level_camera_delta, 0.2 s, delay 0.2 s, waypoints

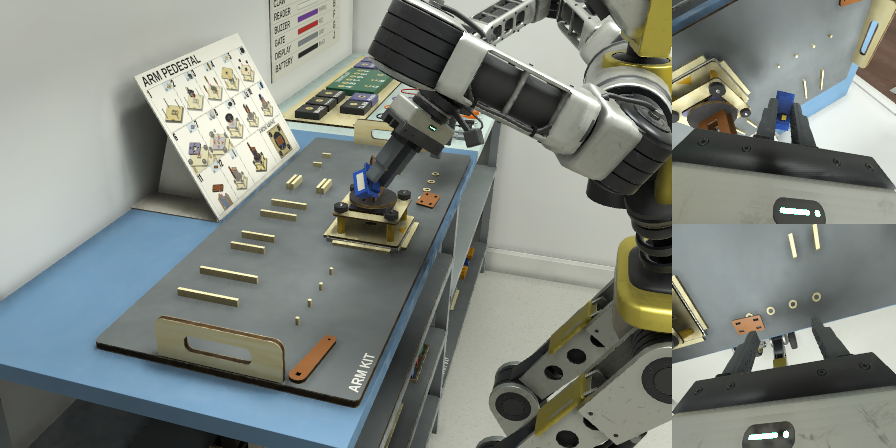R 217 483 1344, -12 99 5, 38 0 93, 73. L 72 415 1013, -58 81 -12, -63 -53 -57, 19. Base. Camera 588, 0 44 90, 100 -1 0

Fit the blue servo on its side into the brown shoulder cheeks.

R500500500500500500501 L515481565555478521490 B500500500
